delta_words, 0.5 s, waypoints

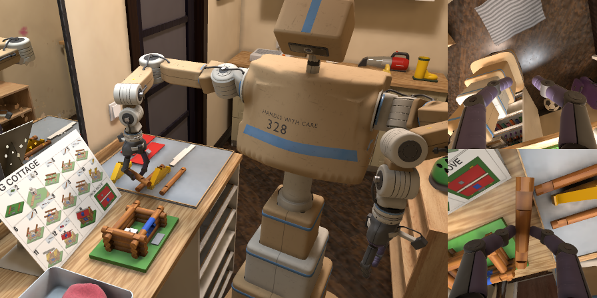R -291 722 1118, 0 100 -1, 68 1 73, 16, tips 0 -16 145, 0 16 146. L 360 633 617, 0 100 0, -68 0 -73, 29, tips 0 23 146, 0 -22 147. Base. Camera 841, 1 48 88, 100 -3 0

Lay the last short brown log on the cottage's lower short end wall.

R right 26 up 2 near 82 ccw 16 close 15t500513495i500480492 L near 1 tipaway 0 open 1t500500500i500500500 B500500500
